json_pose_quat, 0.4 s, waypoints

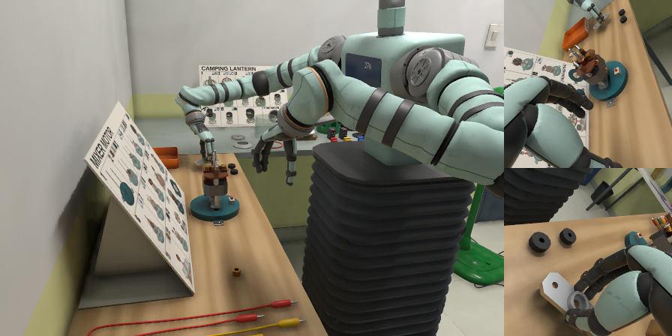R 485 -259 39, 0 0 -100, -37 93 0, 19, tips 13 23 104, 20 53 105, 5 55 106. L 402 255 187, 0 -1 -100, -47 88 -1, 64, tips 13 -1 105, 20 -78 106, 5 -78 105. Base. Camera 594 889 452, -21 -91 -36, -98 21 4
{"right": {"position": [0.485, -0.259, 0.039], "rotation": [0.001, -0.188, 0.982, 0.000], "gripper": 0.019, "thumb": [0.013, 0.023, 0.104], "index": [0.020, 0.053, 0.105], "middle": [0.005, 0.055, 0.106]}, "left": {"position": [0.402, 0.255, 0.187], "rotation": [0.001, 0.243, -0.970, 0.003], "gripper": 0.064, "thumb": [0.013, -0.001, 0.105], "index": [0.020, -0.078, 0.106], "middle": [0.005, -0.078, 0.105]}, "base": [0.000, 0.000, 0.000]}

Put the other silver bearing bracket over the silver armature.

{"right": {"position": [0.485, -0.221, 0.067], "rotation": [0.001, -0.044, 0.999, 0.001], "gripper": 0.004, "thumb": [0.013, 0.029, 0.103], "index": [0.020, 0.050, 0.104], "middle": [0.005, 0.051, 0.104]}, "left": {"position": [0.402, 0.256, 0.188], "gripper": 0.063, "thumb": [0.013, -0.002, 0.105], "index": [0.020, -0.077, 0.106], "middle": [0.006, -0.078, 0.105]}, "base": [0.000, -0.001, 0.000]}
